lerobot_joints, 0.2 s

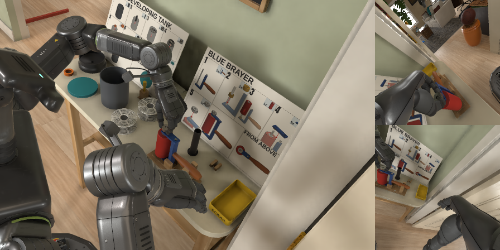R joints 143 64 -70 123 -73 110 -117, 327 -252 309, 0 0 -100, 100 0 0, 96, tips 15 -12 123, 21 106 124, 4 106 125, -13 107 122, -28 104 102. L joints 115 40 -88 98 117 -66 -23, 481 71 151, 1 1 -100, -17 99 1, 7, tips 18 -31 124, 15 -62 125, 6 -44 63, -10 -41 57, -21 -40 52. Torso joints 182. Base. Camera 141 -525 887, 40 57 -72, 89 -44 15
{"right_j1.pos": 142.8, "right_j2.pos": 63.8, "right_j3.pos": -69.7, "right_j4.pos": 122.9, "right_j5.pos": -72.9, "right_j6.pos": 109.8, "right_j7.pos": -117.3, "right_grip.pos": 100, "right_thumb_x.pos": 15.0, "right_thumb_y.pos": -12.0, "right_thumb_z.pos": 123.1, "right_index_x.pos": 21.1, "right_index_y.pos": 105.7, "right_index_z.pos": 124.2, "right_middle_x.pos": 4.0, "right_middle_y.pos": 106.2, "right_middle_z.pos": 125.3, "right_ring_x.pos": -12.5, "right_ring_y.pos": 106.7, "right_ring_z.pos": 121.6, "right_little_x.pos": -28.2, "right_little_y.pos": 104.4, "right_little_z.pos": 102.2, "left_j1.pos": 115.4, "left_j2.pos": 40.4, "left_j3.pos": -87.8, "left_j4.pos": 98.1, "left_j5.pos": 117.4, "left_j6.pos": -66.4, "left_j7.pos": -23.0, "left_grip.pos": 8, "left_thumb_x.pos": 18.3, "left_thumb_y.pos": -30.9, "left_thumb_z.pos": 124.3, "left_index_x.pos": 15.4, "left_index_y.pos": -62.1, "left_index_z.pos": 124.5, "left_middle_x.pos": 6.2, "left_middle_y.pos": -44.4, "left_middle_z.pos": 63.4, "left_ring_x.pos": -9.9, "left_ring_y.pos": -41.2, "left_ring_z.pos": 56.9, "left_little_x.pos": -21.2, "left_little_y.pos": -39.9, "left_little_z.pos": 52.0, "t1.pos": 182.0, "forward.pos": 0.0, "left.pos": 0.0, "turn_left.pos": 0.0}

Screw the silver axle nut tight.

{"right_j1.pos": 142.7, "right_j2.pos": 63.8, "right_j3.pos": -69.8, "right_j4.pos": 122.9, "right_j5.pos": -73.0, "right_j6.pos": 109.7, "right_j7.pos": -117.4, "right_grip.pos": 100, "right_thumb_x.pos": 14.9, "right_thumb_y.pos": -11.9, "right_thumb_z.pos": 123.1, "right_index_x.pos": 21.1, "right_index_y.pos": 105.6, "right_index_z.pos": 124.2, "right_middle_x.pos": 3.9, "right_middle_y.pos": 106.2, "right_middle_z.pos": 125.3, "right_ring_x.pos": -12.6, "right_ring_y.pos": 106.7, "right_ring_z.pos": 121.6, "right_little_x.pos": -28.2, "right_little_y.pos": 104.3, "right_little_z.pos": 102.2, "left_j1.pos": 109.4, "left_j2.pos": 32.6, "left_j3.pos": -81.5, "left_j4.pos": 83.4, "left_j5.pos": 127.9, "left_j6.pos": -83.8, "left_j7.pos": -55.2, "left_grip.pos": 0, "left_thumb_x.pos": 16.2, "left_thumb_y.pos": -52.7, "left_thumb_z.pos": 116.6, "left_index_x.pos": 19.1, "left_index_y.pos": -43.7, "left_index_z.pos": 117.6, "left_middle_x.pos": 6.2, "left_middle_y.pos": -44.9, "left_middle_z.pos": 63.2, "left_ring_x.pos": -10.4, "left_ring_y.pos": -41.7, "left_ring_z.pos": 56.5, "left_little_x.pos": -21.0, "left_little_y.pos": -40.3, "left_little_z.pos": 51.6, "t1.pos": 182.2, "forward.pos": 0.1, "left.pos": 0.0, "turn_left.pos": 0.0}
